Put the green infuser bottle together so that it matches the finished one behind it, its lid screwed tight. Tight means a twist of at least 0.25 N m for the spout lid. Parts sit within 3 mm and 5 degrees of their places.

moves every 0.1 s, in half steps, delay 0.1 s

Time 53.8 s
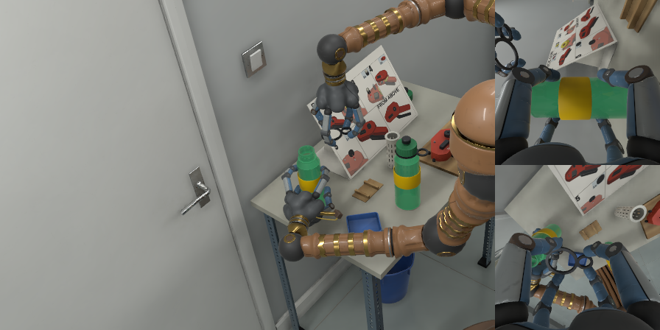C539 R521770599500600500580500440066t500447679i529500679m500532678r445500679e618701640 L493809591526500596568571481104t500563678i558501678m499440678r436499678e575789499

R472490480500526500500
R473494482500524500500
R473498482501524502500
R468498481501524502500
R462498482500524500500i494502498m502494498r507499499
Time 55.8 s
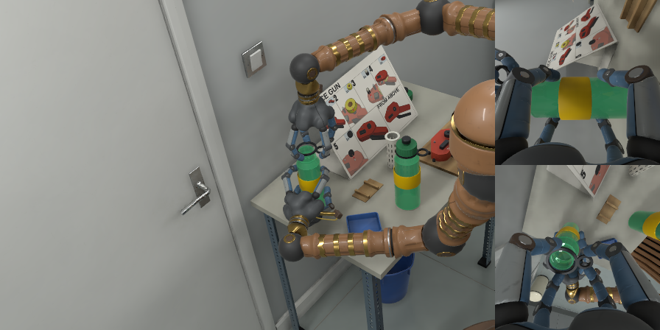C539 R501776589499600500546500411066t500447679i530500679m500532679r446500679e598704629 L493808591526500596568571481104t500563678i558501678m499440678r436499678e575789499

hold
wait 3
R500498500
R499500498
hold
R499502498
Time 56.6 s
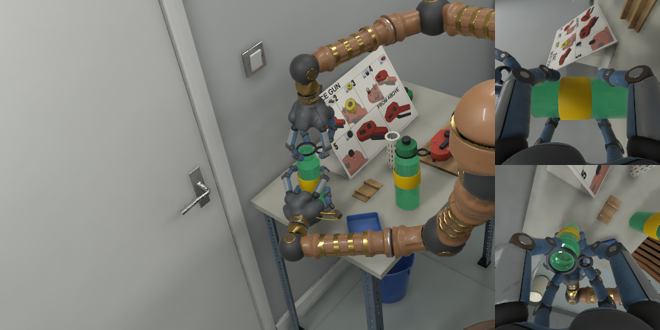C539 R501776589499600500546500411066t500447679i530500679m500532679r446500679e598704629 L493808591526500596568571481104t500563678i558501678m499440678r436499678e575789499

R500504500
R502506499
R502504499
R502502499
R502500499502502499500
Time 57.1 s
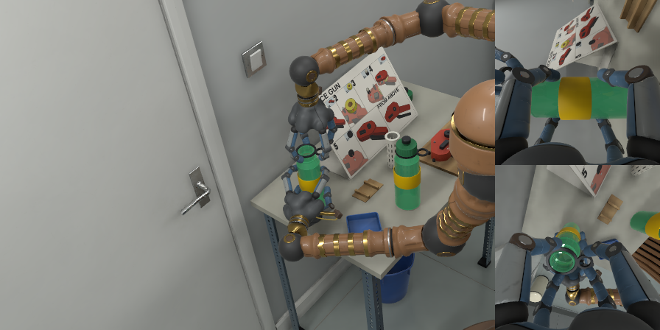C539 R501778589499600500546500411066t500447678i530500679m500533679r446500679e598705628 L493808591526500596568571481104t500563678i558501678m499440678r436499678e575789499

hold
R501498497500500500500
hold
hold
R504500499
R504502499
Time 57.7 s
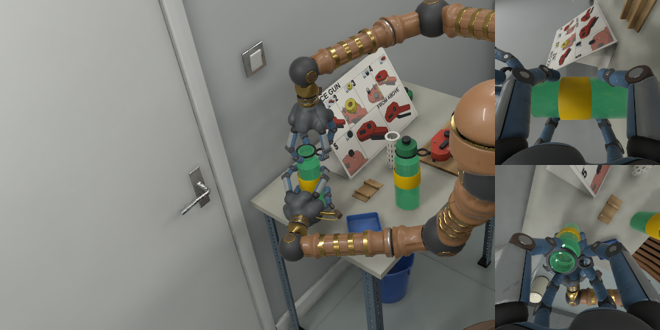C539 R501778589500600500546500411066t500447678i530500679m500533679r446501679e598705628 L493808591526500596568571481104t500563678i558501678m499440678r436499678e575789499

R501506497
R501508497
R501510497
R504510499
R504510499
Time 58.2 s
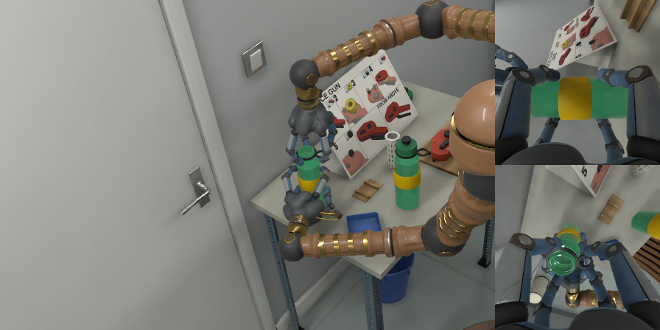C539 R501780589500600500546500411066t500447678i530500679m500533679r446500679e598706628 L493808591526500596568571481104t500563678i558501678m499440678r436499678e575789499

R502510499
R502510499
R504506499
R502504499
hold
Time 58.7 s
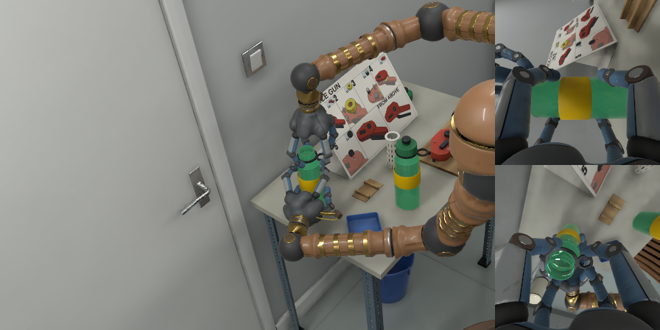C539 R501783589500600500546500411066t500447678i530500679m500532679r446501679e598708628 L493809591526500596568571481104t500563678i559501678m499440678r436499678e575789499

R501502497
R502498499
hold
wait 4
R504500499t500502500i496501499m501497499r504498499
Rt500501500i499500500m500499500r501500500
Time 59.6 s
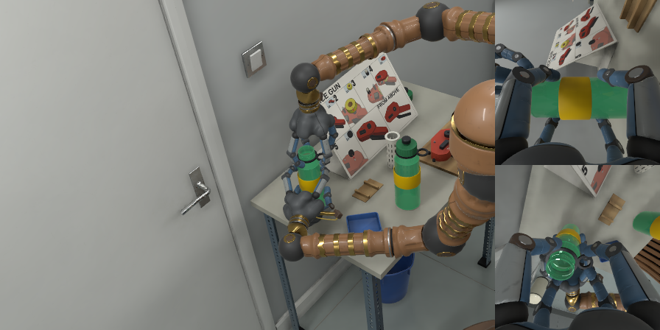C539 R501783589500600500546500411066t500447678i530500679m500533679r446501679e598708628 L493809591526500596568571481104t500563678i558501678m499440678r436499678e575789499

Rt500499500i501500500m500501500r499500500
Rt500498500i502500500m500502500r499500500
Rt500498500i503500500m500502500r498500500
Rt500497500i503500500m500503500r498500500
R501498497t500493500i510500500m500510500r492499500
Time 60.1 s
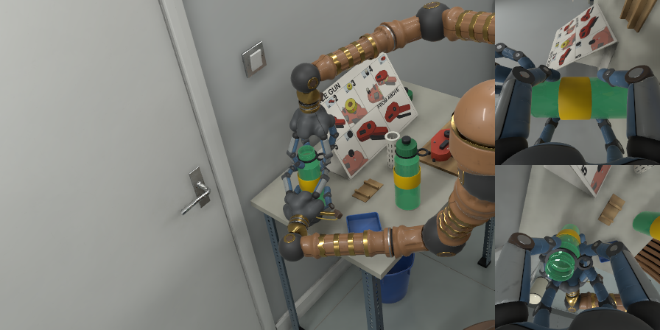C539 R501783589500600500546500411070t500445679i532500679m500535679r443501679e598708628 L493808591526500596568571481104t500563678i558501678m499440678r436499678e575789499

Rt500488500i520500500m500521500r487499500
Rt500487500i527500500m500526500r487499500
Rt500493500i524500500r493500500
Rt500499500r499500500
Rt500503500r503500500
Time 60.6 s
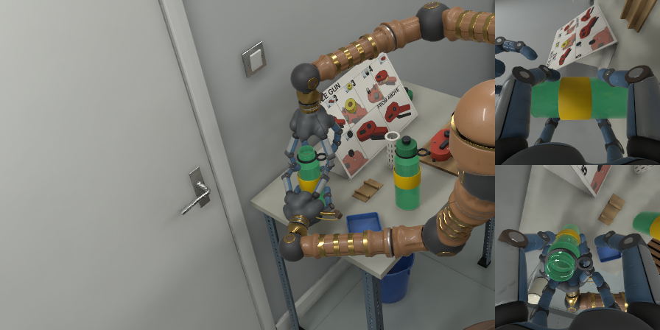C539 R501783589500600500546500411110t500431679i560500680m500561679r430500679e598708628 L493808591526500596568571481104t500563678i558501678m499440678r436499678e575789499

Rt500504500r504500500
Rt500504500r505500500
Rr504500500
hold
hold
hold
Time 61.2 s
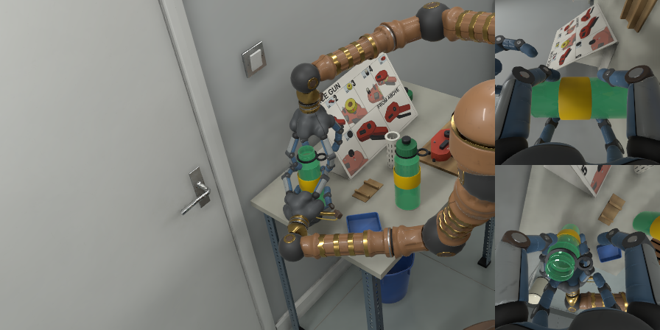C539 R501783589500600500546500411107t500436679i564500679m500563679r436500679e598708628 L493808591526500596568571481104t500563678i558501678m499440678r436499678e575789499

R502486499
R502474499
R504458499
R504448501t500502500i498500500m500499500r502500500
R510440509t500503499i494500499m500495499r505500499
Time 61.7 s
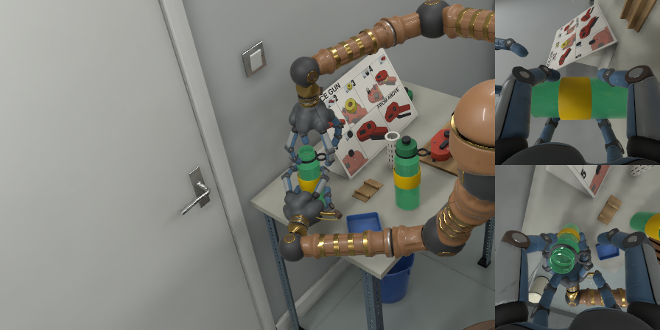C539 R501777590499600500546501411107t500436679i564500679m500563679r436500679e598706628 L493808591526500596568571481104t500563678i558501678m499440678r436499678e575789499

R520440521t500502500i497500500m500498500r502500500e513468514
R539456533500502500500t500502500i497500500m500498500r502500500
R558478543499504498500t500504500i495500499m500495499r505500499
R566496545499508498500i498500500m500497500r504500500e561504536
R570504541500512500500i495500499m500495499r505500499
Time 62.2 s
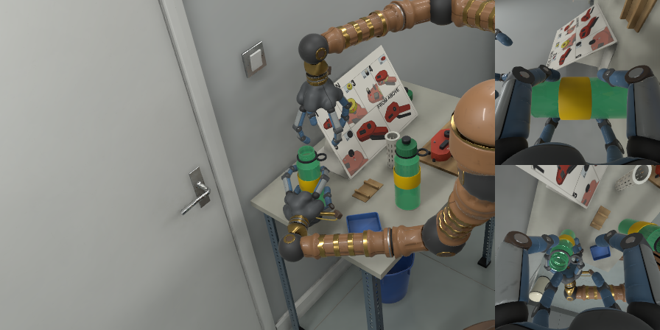C539 R511766598499600500544501410098t500441679i558500679m500558678r441500678e607700635 L493808591526500596568571481104t500563678i558501678m499440678r436499678e575789499

R571508539499512498500i499500501m500499501r501500501 L502498499
R571510539499512498500t500502500i496500500m500497500r503500500e567510528
R570510537499512498500t500504499i495500499m500495499r505500499
R569510533499512498500t500503500i498500500m500498500r503500500
R568516531499512498500i496500499m500497500r503500500
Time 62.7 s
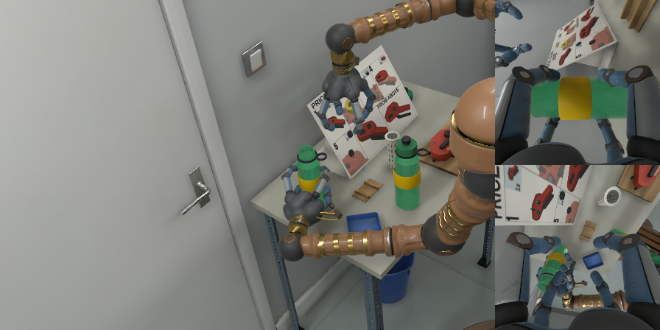C539 R530769609499600500533500406089t500445678i553500678m500553678r446500678e627702644 L493809591526500596568571481104t500563678i558501678m499440678r436499678e575788499

R569522533499512498500t500500501i500500501m500500501r500500501e567514517
R571524533499514498500i499500500r501500500
R570522531499514498500t500503499i495500499m500496499r505500499
R563528529t500504500i498500500m500497500r503500500
R555540525502504499500t500502500i497500500m500497500r503500500 Lt500489498i485489496
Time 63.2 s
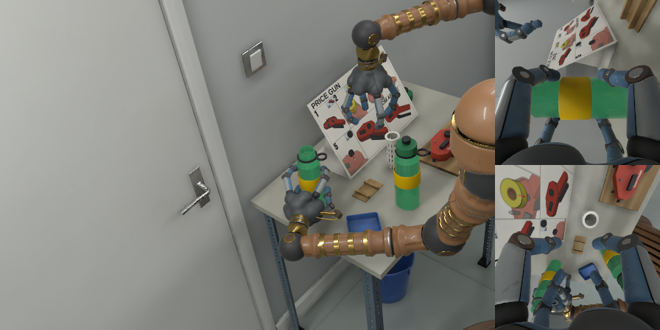C539 R549775618500600499521500402085t500447678i550500678m500551678r449500678e647707648 L494808591526500596568571481104t500563678i558501678m499440678r436499678e575789499

R548552523502502499500i500500501m500500501r500500501e549524500
R541560520t500501500i501500500r499500500
R533556516t500503499i496500499m500496499r504500499
R529546509t500501500i498500500m500498500r502500500
R520534502i499500500r501500500
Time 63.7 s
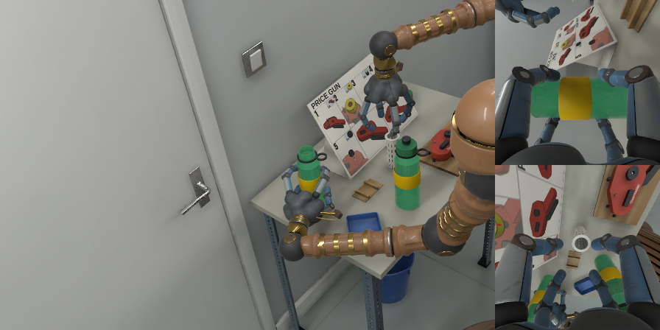C539 R561790625500600500520500402079t500450678i548500678m500549678r451500678e662715648 L493809591526500596568571481104t500563678i558501678m499440678r436499678e575789499

R513522502t500503500i496500499m500496499r504500499
R506510498t500501500i500500501m500499500r501500500
Ri499500500m500498500r501500500
Rt500503499i495500499m500495499r504500499
Rt500500501i499500500m501500500r499500500
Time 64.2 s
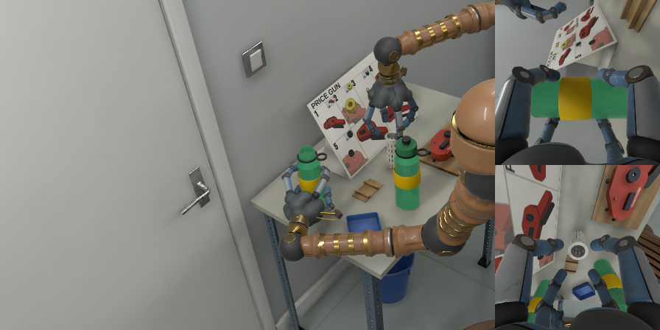C539 R563794625500600500520500402076t500451678i546500678m500546678r454500678e665718647 L493809591526500596568571481104t500563678i558501678m499440678r436499678e575789499

R501498497t500503499i495500499m500496499r504500499
R501502497t500498501i502500501m500502501r498500501
R501508497t500502500i496500500m500496500r503500500
R501514497t500500501i503500501m500502501r499500501
R502520499t500501500i498500500m500498500r501500500
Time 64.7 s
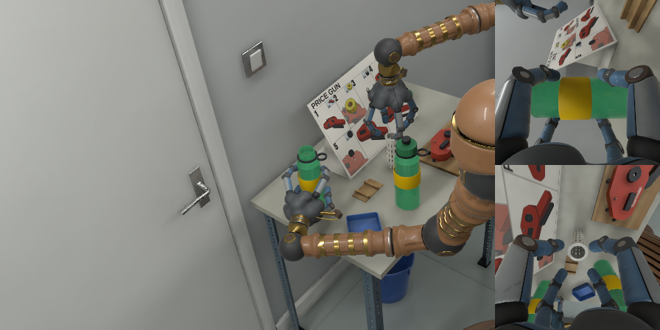C539 R563796625500600500520500402071t500453678i543500678m500543678r456500678e665719647 L494809591526500596568571481104t500563678i558501678m499440678r436499678e575789499

R501526497t500504499i494500499m500494499r506500499e495508498
R502530495t500504500i500500501m500500501r501500500
R502526495t500503499i498500499m500497499r502500499
R501520496t500500501i503500501m500502501r498500501
R501514497t500500501
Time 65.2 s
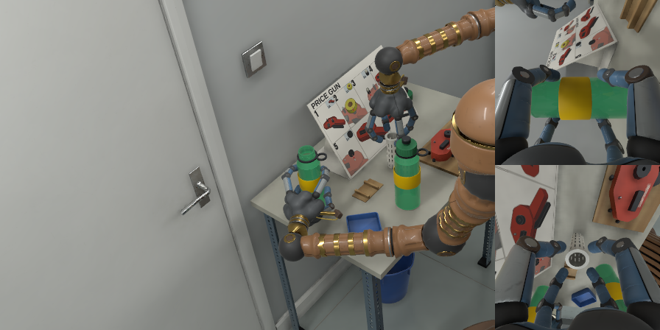C539 R564803625500600500520500402064t500457678i541500678m500541678r458500677e665721646 L493809591526500596568571481104t500563678i558501678m499440678r436499678e575789499

R501510497m500502501
R501504497t500501500
hold
Rt500503500i497500500m500497500r502500501
Rt500505500i495500500m500495500r504500500
Rt500505500i495500500m500495500r505500500
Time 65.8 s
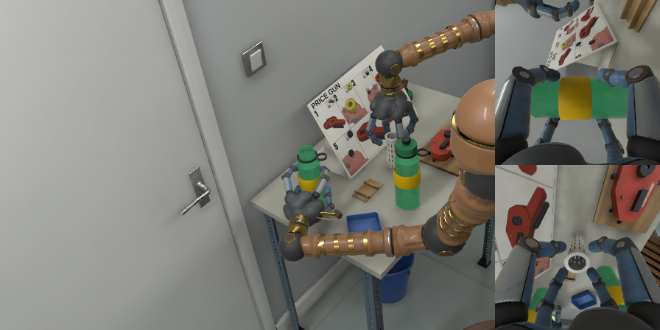C539 R564806625500600500520500402065t500458679i542500679m500542679r457500679e665723645 L494809591526500596568571481104t500563678i558501678m499440678r436499678e575789499

Rt500505500i495500500m500495500r506500500
Rt500505500i495500500m500495500r505500500
Rt500505500i495500500m500495500r505500500
Rt500505500i494500500m500495500r505500500
Rt500505500i494500500m500495500r505500500
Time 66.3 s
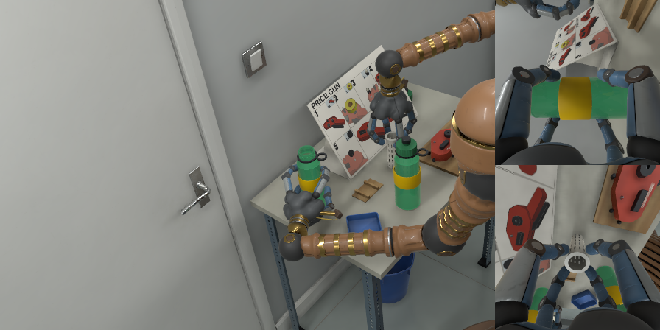C539 R564806625500600500520500402049t500466679i535500679m500534679r464500679e665723645 L494809591526500596568571481104t500563678i558501678m499440678r436499678e575789499

Rt500505500i494500500m500495500r505500500
Rt500505500i494500500m500494500r505500500
Rt500505500i494500500m500494500r505500500
Rt500500499i499500500m500499500r505500500
Rt500503499i496500498m500496498r503500499
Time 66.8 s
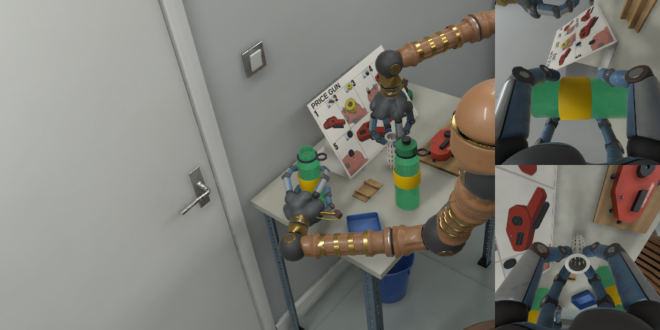C539 R564805625500600500520500402036t500472680i527500680m500528680r471500680e665723645 L494809591526500596568571481104t500563678i558501678m499440678r436499678e575789499

Rt500506497i492500495m500491495r507500496
Ri491500496m500491496
Rt500504498i493500497m500493497r505500497
hold
hold
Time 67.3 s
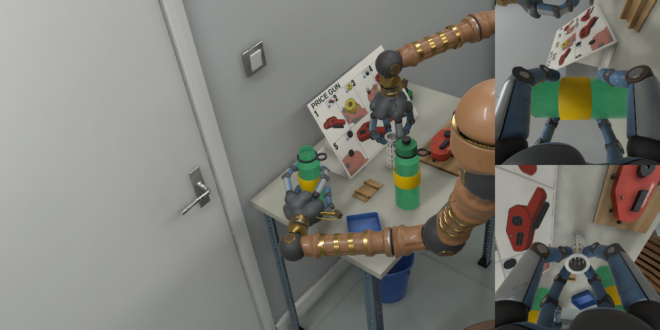C539 R564806625500600500520500402035t500473679i527500679m500528679r472500679e665723645 L493809591526500596568571481104t500563678i558501678m499440678r436499678e575789499

R499490498
R499480498
R499466498
R501454497
R502442499
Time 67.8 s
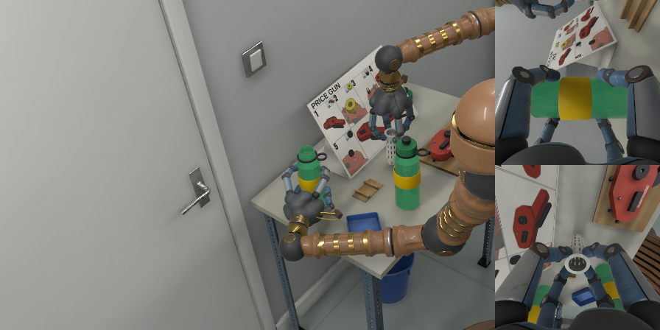C539 R564800626500600500520500402035t500473679i527500679m500528679r472500679e665721646 L493809591526500596568571481104t500563678i558501678m499440678r436499678e575789499

R500434500
R497434497e489462510
R494436494t500505498i493500497m501493497r506500498
R490434491499500498500i492500497m501492497r507500498
R488436489t500506497m501491496r507500497
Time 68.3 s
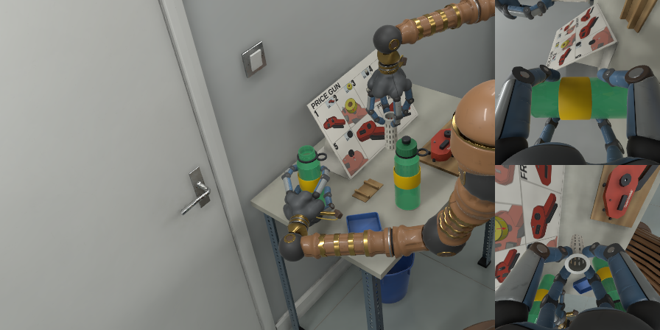C539 R563783626500600500520500402035t500473679i527500679m500528679r472500679e665712648 L494809591526500596568571481104t500563678i558501678m499440678r436499678e575789499

R485438488
R483438487t500506498i491500496
R480436484t500505498m500491496e467464503
R476438481i492500496m500492496
R473440482t500504498i494500497m500494497r504500498
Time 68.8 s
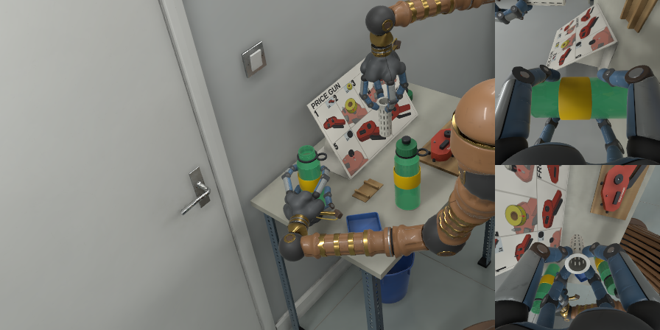C539 R558766622500600500520500402035t500473679i527500679m500528679r472500679e659703650 L494808591526500596568571481104t500563678i558501678m499440678r436499678e575789499

R470444481i493500497r505500498
R466446480
R460450476e447470495
R451456475 Le497502503
R444462473e435476489
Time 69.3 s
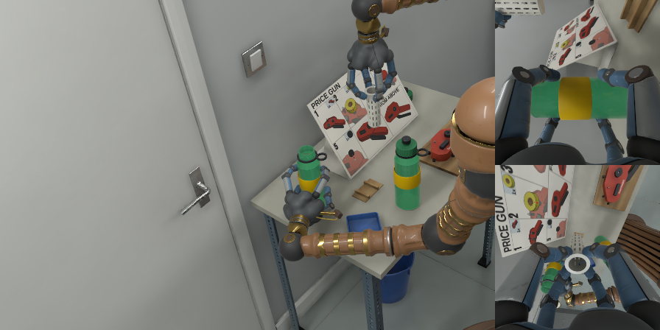C539 R548751618500600500520500402035t500473679i527500679m500528679r472500679e648695649 L493808591526500596568571482104t500563678i558501678m499440678r436499678e575788499

R442470474 Le497502503
R443470477e438480486
R447476474t500505498m500492497r506500497
R445472475
R445476475
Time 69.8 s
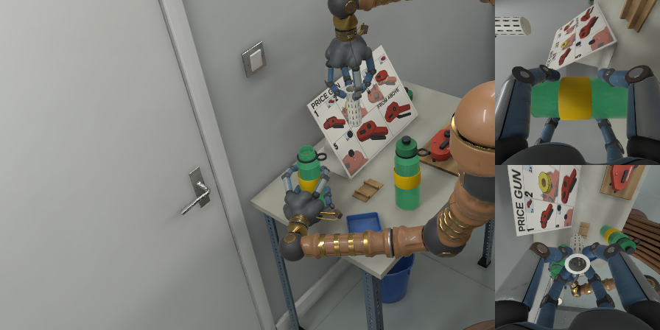C539 R532744612501600500520500402035t500473679i527500679m500528679r472500679e631689646 L493809591526500596568571481104t500563678i559501678m499440678r436499678e575790499

R445478475r506500498e442484478
R442484474t500504498i494500497m501494497r505500498 Le493492505
R441490472i493500497e440490472
R443496469t500505498m501493497r506500498 Le497506503
R445494469i492500497m500492497r507500497
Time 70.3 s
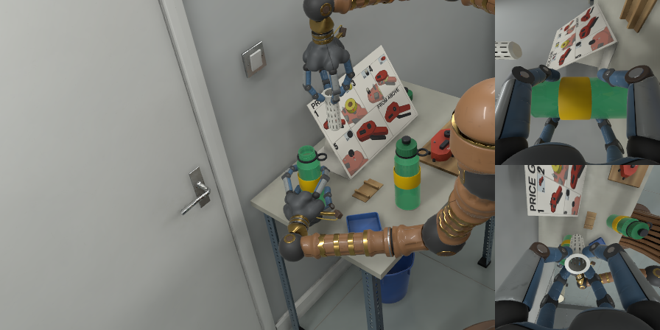C539 R516739605501600500520499402035t500473679i527500679m500528679r472500679e614686639 L493808591526500596568571482104t500563678i559501678m499440678r436499678e575788499

R447500463e444498467
R444496462m500491497 Le495496504
R446500460i491500496
R448502459
R457508466
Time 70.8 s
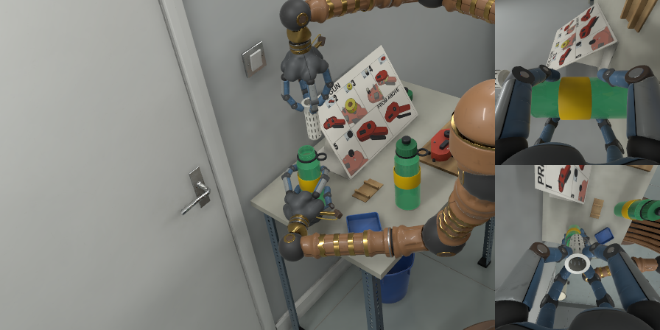C539 R500740596501600500520499402035t500473679i527500679m500527679r472500679e599683630 L493809591526500596568571481104t500563678i559501678m499440678r436499678e575789499

R466510476i492500497m501492497
R483514487i492500496m501492496
R498514494
R504508499i491500496
hold
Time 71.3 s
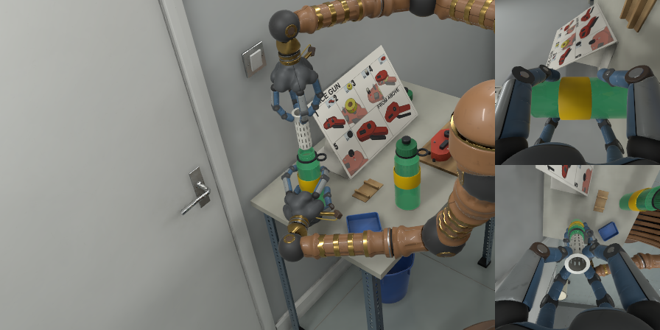C539 R494743591501600500520500402035t500473679i527500679m500527679r472500679e591686625 L493809591526500596568571481104t500563678i559501678m499440678r436499678e575789499

hold
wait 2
R501500497
R501502497501498502500
R501504496
R501506496
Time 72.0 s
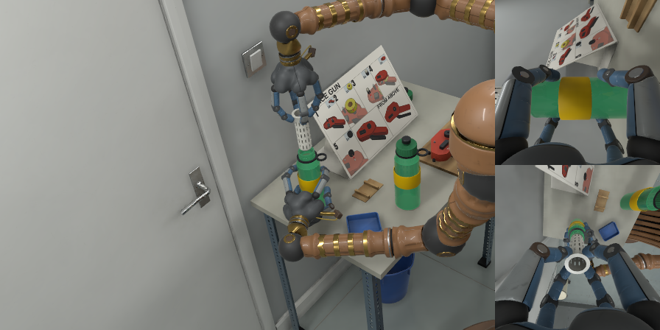C539 R493744591500600500521500402035t500473679i526500679m500527679r472500679e592686625 L493809591526500596568571481104t500563678i559501678m499440678r436499678e575789499

R501506496
R501506497
R502506499
R503508501
R504508499e499500498
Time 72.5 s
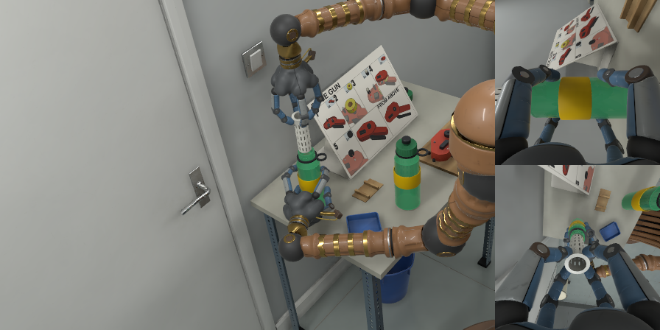C539 R493746591500600500521500402035t500473679i526500679m500527679r472500679e591687625 L493809591526500596568571481104t500563678i559501678m499440678r436499678e575789499

R504508499 Le495498504
R502506499e497506497
R501504497 Le491486503
R503510497e495516498
R501504497
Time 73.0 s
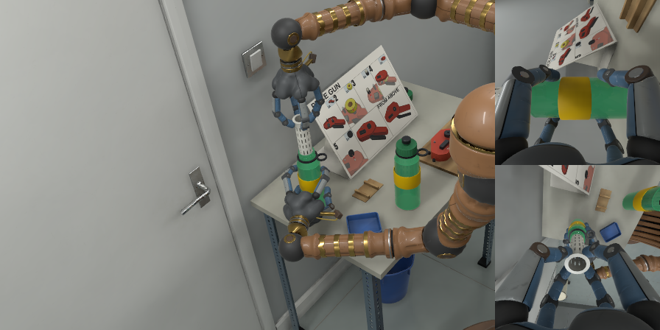C539 R493749591500600500521500402035t500473679i526500679m500527679r472500679e592688625 L493809591526500596568571481104t500563678i559501678m499440678r436499678e575790499

hold
hold
hold
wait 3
R504498499
hold
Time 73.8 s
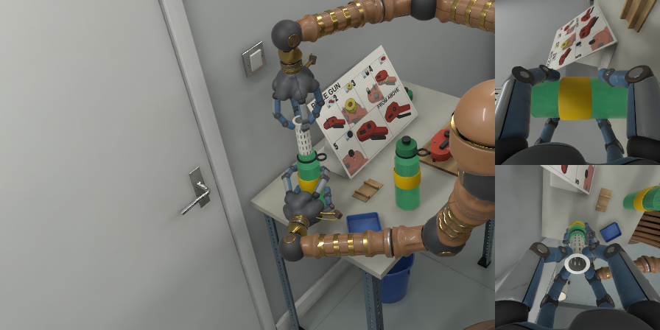C539 R493750591500600500521500402035t500473679i526500679m500527679r472500679e592689625 L493809591526500596568571481104t500563678i559501678m499440678r436499678e575789499

hold
Rt500506497m499492496r507499497
hold
hold
R504504499t500505498i493500497m500493498r506500498
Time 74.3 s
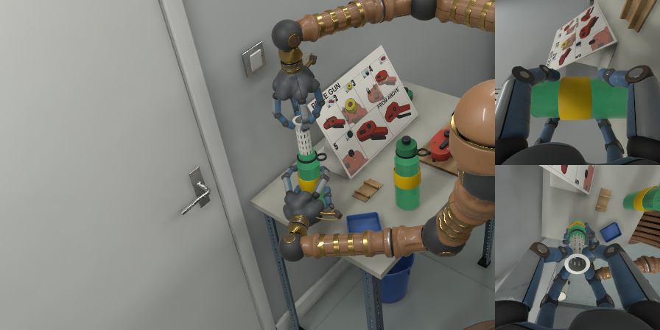C539 R493750591500600500521500402035t500473679i526500679m499527679r472500679e592689625 L493809591526500596568571481104t500563678i559501678m499440678r436499678e575789499

R504508499t500504498i494500497m501494498r505500498
R504510499
R502510499i494500498
R502510499
R502510499
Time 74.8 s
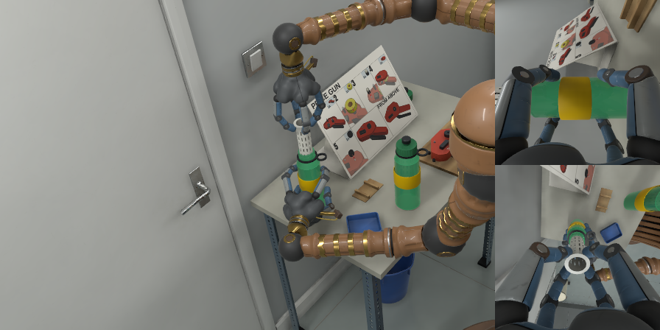C539 R494752591500600500521500402035t500473679i527500679m500528679r472500679e592690625 L493809591526500596568571481104t500563678i559501678m499440678r436499678e575789499

R504510499
R504510499
R502510499
R502510499
R502510499
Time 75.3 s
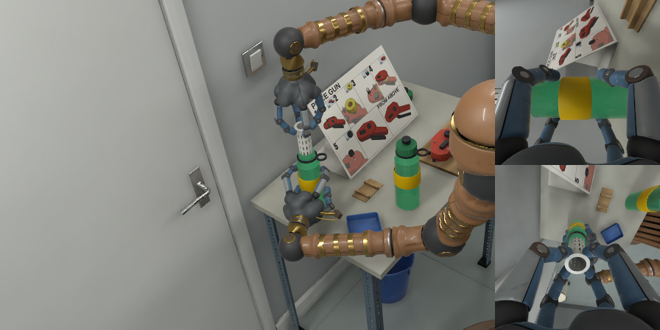C539 R494756591500600500521500402035t500473679i527500679m500528679r472500679e592692625 L493809591526500596568571481104t500563678i559501678m499440678r436499678e575789499

R501510497
R503510497
R503510497e497502497
R501510497
R499510498
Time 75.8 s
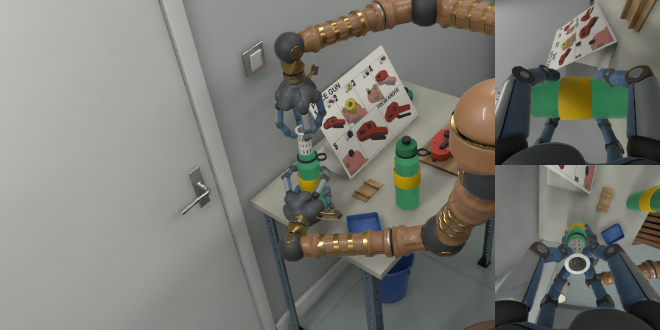C539 R494759591500600500521500402035t500473679i527500679m500528679r472500679e592694625 L493808591526500596568571481104t500563678i559501678m499440678r436499678e575789499

R501510497
R502508499
R504510499
R504510499
R502508499
